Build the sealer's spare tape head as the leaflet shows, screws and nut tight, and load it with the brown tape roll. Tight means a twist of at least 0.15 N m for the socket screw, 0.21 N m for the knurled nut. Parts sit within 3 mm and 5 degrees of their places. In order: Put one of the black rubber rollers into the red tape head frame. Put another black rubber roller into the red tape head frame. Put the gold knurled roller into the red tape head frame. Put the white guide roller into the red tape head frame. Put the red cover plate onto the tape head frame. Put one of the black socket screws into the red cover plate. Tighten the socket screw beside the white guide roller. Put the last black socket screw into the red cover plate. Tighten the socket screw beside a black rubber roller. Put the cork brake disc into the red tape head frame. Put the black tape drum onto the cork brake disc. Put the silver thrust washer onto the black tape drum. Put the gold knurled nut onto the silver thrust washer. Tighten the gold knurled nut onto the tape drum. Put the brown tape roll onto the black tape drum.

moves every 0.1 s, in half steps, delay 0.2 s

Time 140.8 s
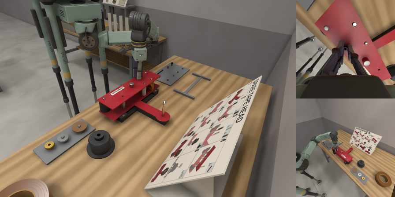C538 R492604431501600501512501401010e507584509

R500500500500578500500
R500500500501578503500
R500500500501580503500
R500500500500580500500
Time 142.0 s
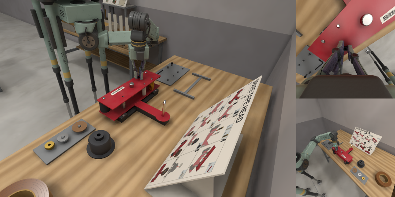C538 R492604431501600501402501478010e507583510

R500500500500500500508
hold
hold
hold
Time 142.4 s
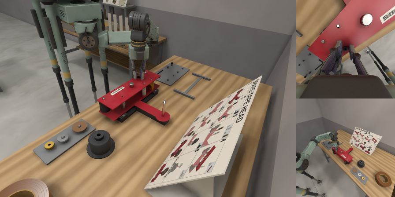C538 R492604431501600501402501478018e507583510

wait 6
R500500500500486500500
R500500500500462500500
R500500500500444500500
R502500501498438499500
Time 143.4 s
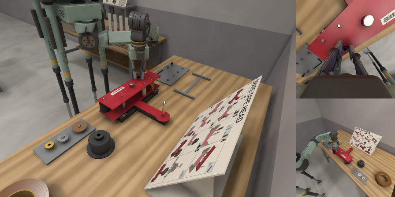C538 R492604431501600501406501466018e506583510

R502500501499438497500
R500500500500440500500
R500500500500438500500
R502500501500440500500
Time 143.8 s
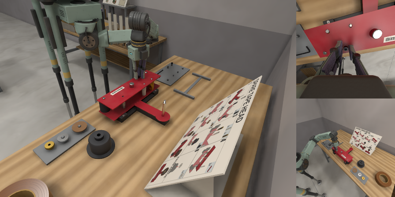C538 R492604431501600501432501427018e506579512

R500500500500440500500
R501500498500438500500
R500500500501440498500
R500500500499438497500
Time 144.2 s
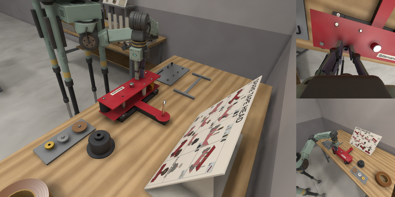C538 R492604431500600502466502406018e506576513

R500500500498438499500
R502500501500440500500
R502500501500440500500
R500500500500438500500
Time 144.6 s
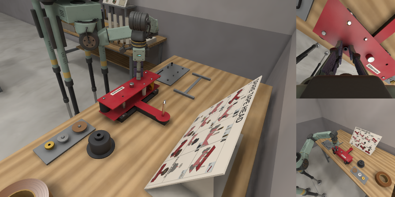C538 R492604431501600502518502402018e505571515

R500500500498438499500
R500500500498438499500
R500500500500440500500
R498500499500440500500
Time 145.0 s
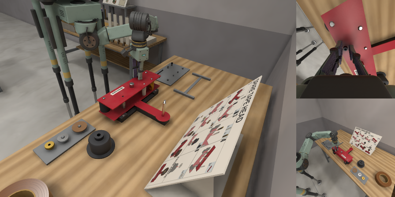C538 R492604431500600501556501417018e504568516

R498500499501438498500
R501500498501438498500
R500500500498440499500
R500500500498440499500
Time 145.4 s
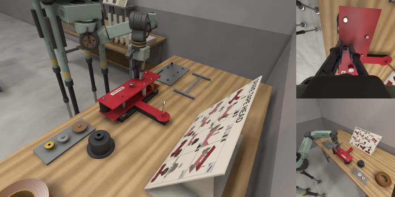C538 R492604431500600502590500456018e502562517

R502500501500438500500
R502500501500438500500
R500500500500438500500
R500500500501454498500
